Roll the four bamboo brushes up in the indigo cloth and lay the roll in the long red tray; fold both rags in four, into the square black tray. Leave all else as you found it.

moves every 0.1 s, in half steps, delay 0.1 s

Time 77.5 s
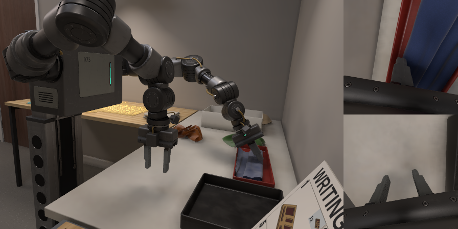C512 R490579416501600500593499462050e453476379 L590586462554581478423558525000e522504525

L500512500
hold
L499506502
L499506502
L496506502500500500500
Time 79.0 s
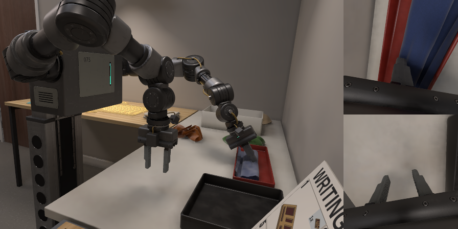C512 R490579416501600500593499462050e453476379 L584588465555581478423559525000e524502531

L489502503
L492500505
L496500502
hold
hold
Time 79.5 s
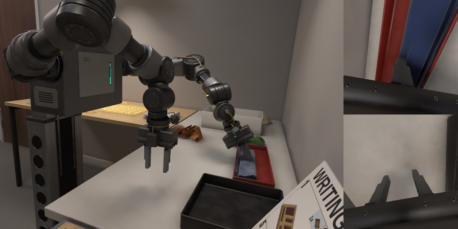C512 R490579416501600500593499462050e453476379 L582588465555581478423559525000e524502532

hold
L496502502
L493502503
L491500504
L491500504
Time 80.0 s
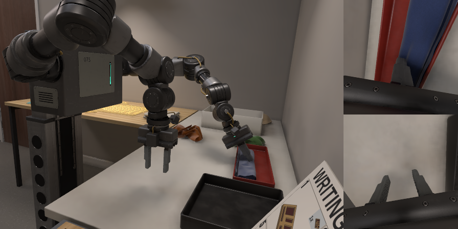C512 R490579416501600500593499462050e453476379 L581588466555581478423559525000e525501533

L491500504
L489500503
L488500504
L489500503
L492500502
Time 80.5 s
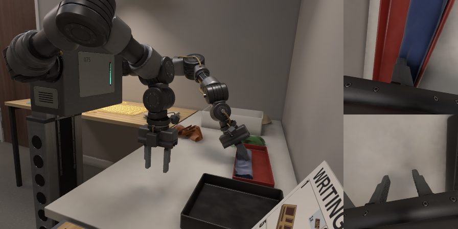C512 R490579416501600500593499462050e453476379 L578588466555581478423559525000e525501534

L492500502
hold
hold
hold
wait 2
L500492500497496501514e499490497
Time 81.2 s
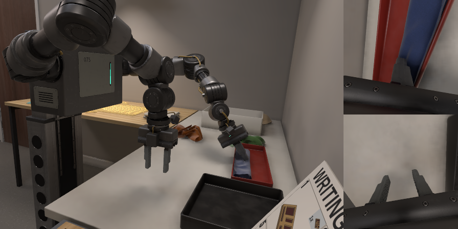C512 R490579416501600500593499462050e453476379 L577588467555581478423559525000e525500535

L500484500496494502508
L501476498495492501500
L500474500493490503496
L497468505492488505500
L493464512492486505505
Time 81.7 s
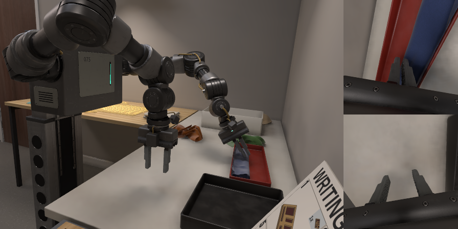C512 R490579416501600500593499462050e453476379 L577582467554581478420558515007e525497536

L488460521493486508500
L482458529494486510500
L476466537494486513500
L472476542495484516505
L466488549498482520500e501476538
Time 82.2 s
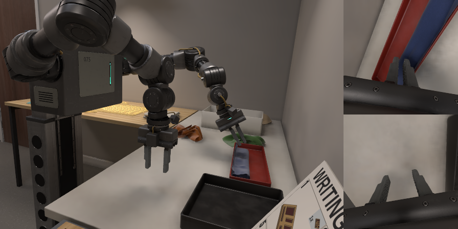C512 R490579416501600500593499462050e453476379 L572573475549585480414550501016e526490545

L461492556498482520503
L457496563498482520500
L455498566499482521503
L457498572501482522500
L455498575500482523500
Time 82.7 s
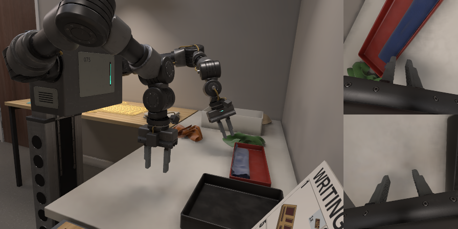C512 R490579416501600500593499462050e453476379 L561572491536592486407534485022e526487558

L452500576503482523500
L450502575503482523505e494490552
L451498573504480521500
L453498570504482521503
L453502570505484522500e490492548
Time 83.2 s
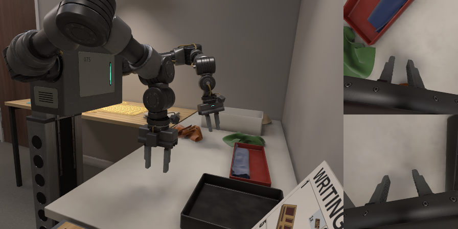C512 R490579416501600500593499462050e453476379 L548571511520598492406517470030e525485573

L457506567505484519503e488482539
L459510564506484518500e488484539
L460514558507486516500
L466518552505488515500
L472520546504490512505
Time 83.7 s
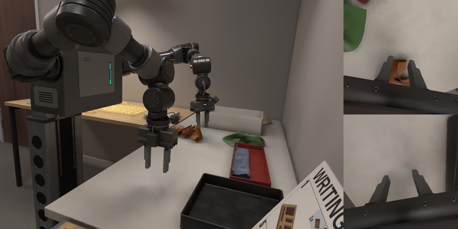C512 R490579416501600500593499462050e453476379 L538574527506600498409505458033e522484584

L477520538504490509500
L482518526502492508500
L490514513
L498510503
L500506500
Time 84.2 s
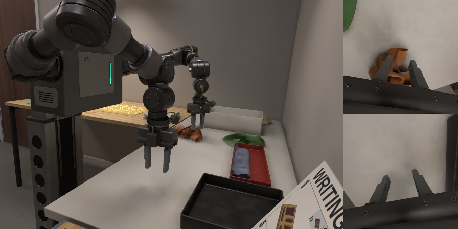C512 R490579416501600500593499462050e453476379 L534578533500600500412500453038e521487588

hold
hold
hold
L500508500
L502516501
L502524501
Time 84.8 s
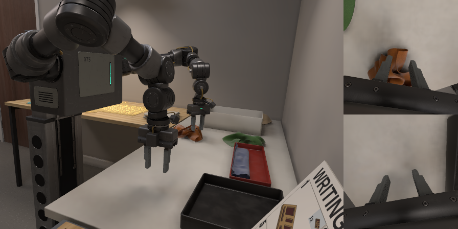C512 R490579416501600500593499462050e453476379 L534580533500600500412500453038e522488588

L502528501
L498532499
L499530497
L498524499
L500516500
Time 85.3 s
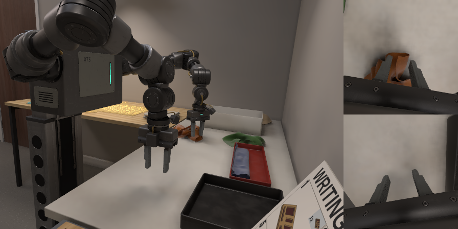C512 R490579416501600500593499462050e453476379 L534588533500600500412500453038e523493587

L500508500
hold
hold
L500500500500500500491
hold
hold
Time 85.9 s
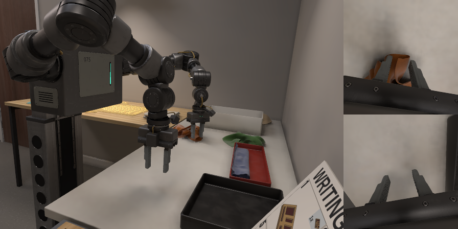C512 R490579416501600500593499462050e453476379 L534589533500600500412500453029e523494587

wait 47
L498500499500500500490
hold
hold
hold
L500500500500500500491
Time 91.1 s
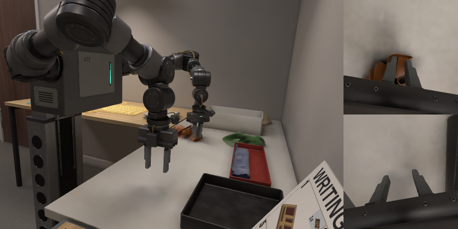C512 R490579416501600500593499462050e453476379 L534589532500600500412500453019e523494586

hold
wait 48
L500498500500500500495
L500498500500500500495
L500500500500500500495
hold
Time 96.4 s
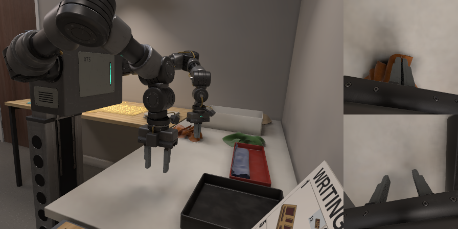C512 R490579416501600500593499462050e453476379 L534589532500600500412500453002e523494586

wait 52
R495498492 L500492493
R490498485 L498484485
R488498477 L495478478e503480479
R486498473 L492476474
R487498471 L493476473
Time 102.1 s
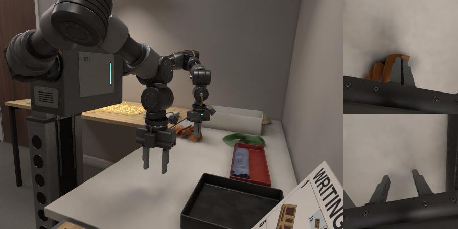C512 R488578412501600500593499462050e450476375 L534586529500600500412500453002e524490583

R485498470 L493478470
R485498467 L494482468
R482498464 L490488466
R481498463 L489494463
R481498463 L489498461
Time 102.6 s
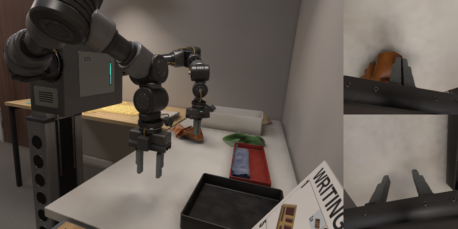C512 R484578404501600500593499462050e443476369 L532581521500600500412500453002e525488576

R481498463 L486500457
R482498461e468514471 L484500453
R481498463e466516470 L483500447
R481498463 L480500441
R481498463 L477500437e502492436
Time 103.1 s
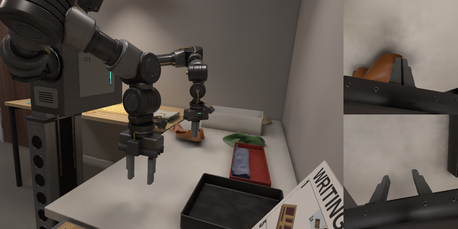C512 R479577394501600500593499462050e435478361 L528581508500600500412500453002e527489563

R481498463 L476500434e499494432
R482498464 L479498431
R484496465 L475500429
R486496468 L474500426
R487498471 L473504428
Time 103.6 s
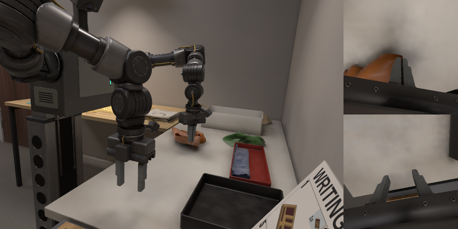C512 R475577384501600500593499463050e427478357 L522581490500600500412500453002e526489544

R487498476e479514485 L473504425
R489498479e482516487 L473504425
R491498480e485508491 L471504424
R493500484e488508493 L469504423
Re495504497 L471502424
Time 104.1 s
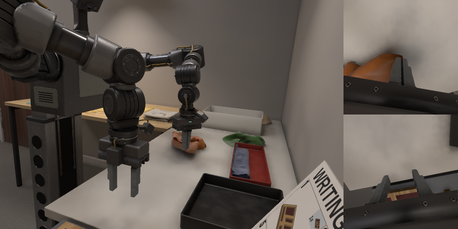C512 R472576378501600500593499462050e422481353 L514582470500600500412500453002e521491524

L472502427
R500498500 L471504431
L472504434
L473504432
L475504433e458504435
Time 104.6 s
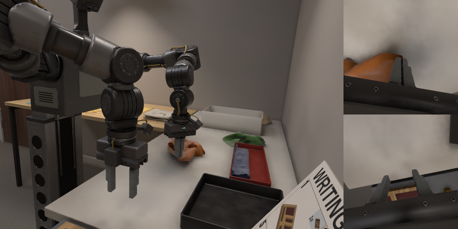C512 R472576378501600500593499462050e421481353 L507583451500600500412500453002e512493507

L474510438e456502438
L477514442e457510444
L478518447e460520450
L481520451
L484522457
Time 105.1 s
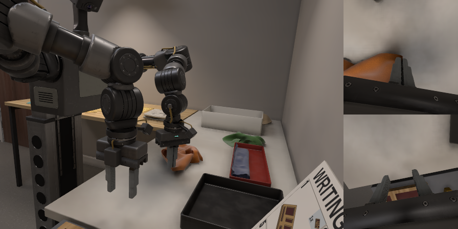C512 R472576378501600500593499462050e421481353 L501587436500600501412500453002e501496492

L485520463
L485516470
L488512477
L494506487
hold
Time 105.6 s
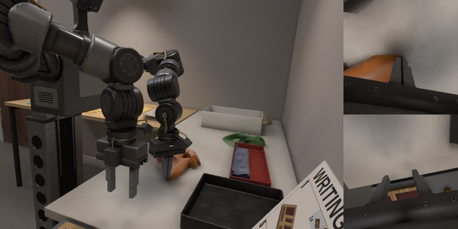C512 R472576378501600500593499462050e421481353 L497591427500600500412500453002e494500485

hold
hold
hold
hold
R500500500499500502503 L500500500500502500500
L500500500500504500513
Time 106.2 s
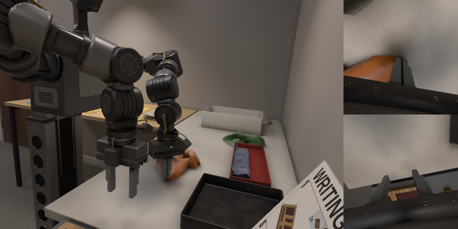C512 R472576378501600500593499462050e422481353 L497591427500600500411500453002e494500485

L500500500500506500500
R499500502500500500496 L500498500500508500527
L500496500500508500500
R500500500501500498493 L499494502500508500500
L501484503500508500500
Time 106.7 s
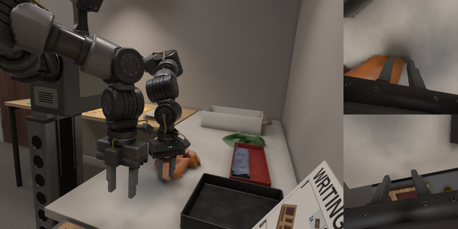C512 R472576378500600499593500462045e422481353 L497591427500600500409500459030e494500485

L501472503500510500500
L501460503500510500500
R499498502500500500497 L501452503500510500500
L502452504500510500500
L503460507500510500500
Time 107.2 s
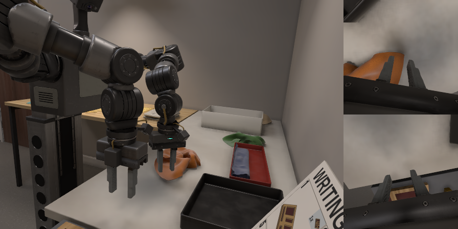C512 R472576378501600500593499462042e421481353 L497580428500600500405500468030e495492487

R500500500 L505474515502512501500
L507484523502512501500
R502500504 L512488535500512500500
R504500509499500502497 L516488547500510500500
R508500519499500502507 L520490564500512500500
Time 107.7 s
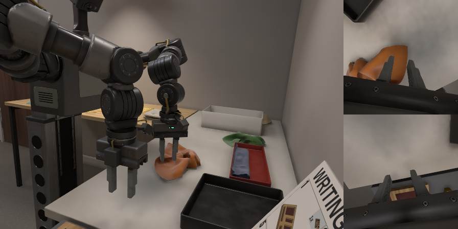C512 R472576378501600500593499462042e422481354 L499576434500600500403501477030e501487494

R511500525500500500507 L523494574500512500500e550480565
R512500531 L525494583500512500500e552480573
R514500534 L526494588502510501500e550484579
R517500538 L528494594502510501500e547484584
R517500541500500500506 L528494596502510501500
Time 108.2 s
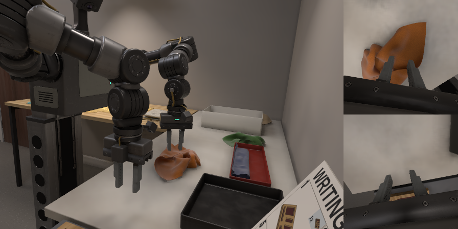C512 R475577385500600500593500462039e429481357 L505574454501600500401501487030e514483514

R516498543 L530492597500510500500
R515498544 L531492600500510500500
R517500545 L529494599500510500500
R518500544500500500497 L527496595502508501500e521488590
R517500541 L528496589502508501500e514486585
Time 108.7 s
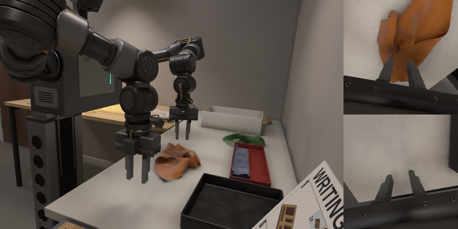C512 R479577397500600500593500462032e438481363 L513572480501600500400501497030e523480539

R517500538 L529494583502508501500
R514502534 L526496574502506501500
R514502532 L522496567500504500500
R510500527 L516498554500504500500
R506500520500500500503e515494514 L511498539500504500500
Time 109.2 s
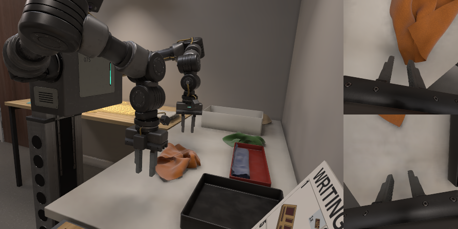C512 R483577406500600500593500462032e444481368 L520571500501600500400501502030e525479558

R503500511 L504498521
R501500503500500500497
R500500500
L501500498
hold
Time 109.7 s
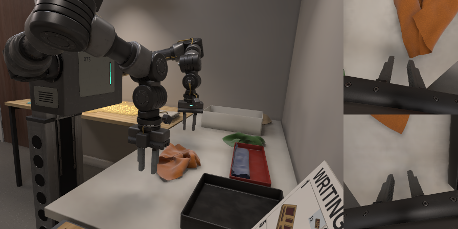C512 R484577408500600499593500462030e446480369 L521571504500600500400500504030e525479561

hold
hold
hold
R503502507502494497504 L498502492501500505504
R506504513502486492500 L495504485501502510500
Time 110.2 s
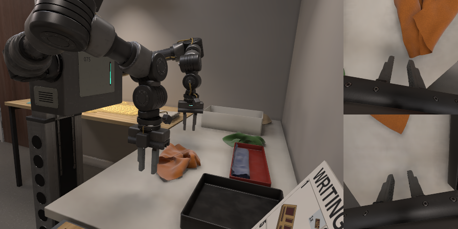C512 R484577409501600500593499464030e446480369 L521571503499600500400499504030e525479560

R509506517504480489500 L495508481502502513500
R512508519504478486500 L496508476501500514500
R514508523504474486500 L495508474501500517500
R515508525503470483500 L493510470500500519500
R517508526503468483500 L494510468501500522500
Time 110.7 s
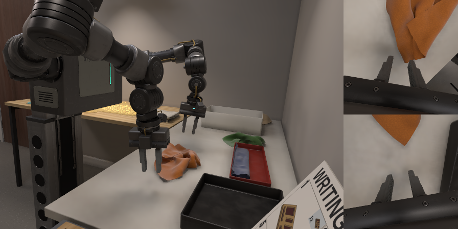C512 R488579414513599505598488485034e445483368 L519574497485599502401485504034e526483554

R517510526501468482500 L495510466501500522505
R517510529502468480500 L495512466501500522500
R516508531501468479500e501514498 L493514465501500522503
R516508528500468481500e501512498 L494512468499500521500
R517508526498468480504e503518499 L494512471500498519500
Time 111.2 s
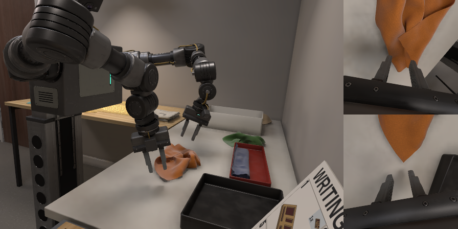C512 R492581422527596511595472514034e445487367 L518577488466594502406465504037e526488543

R516510524498472480500e499518495 L495514474500498519500
R513512522499476483500e499520495 L497514475501500517500
R509512520498478487497 L497512477501500514500
R509510517497482489500 L497512482501498510503
R506512513499486490500 L497514489500498507500
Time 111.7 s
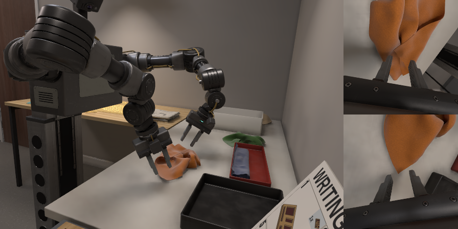C512 R496584427537591516585460534035e446492367 L517580482452588503412452503037e524494533

R505512508500492493500 L499514495500500504500
R502512501 L498516496
R499514502 L498518499
R500518500 L500520500
R500518500500500500504 L502518501
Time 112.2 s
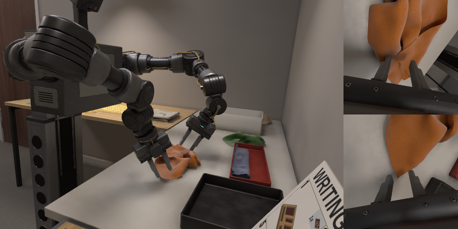C512 R497588428539590517582457538035e446496366 L516585481450587503413450503040e524497531

R498516499 L500514500
R498512499 L500510500
L500506500
R500502500500500500497 L500502500
hold
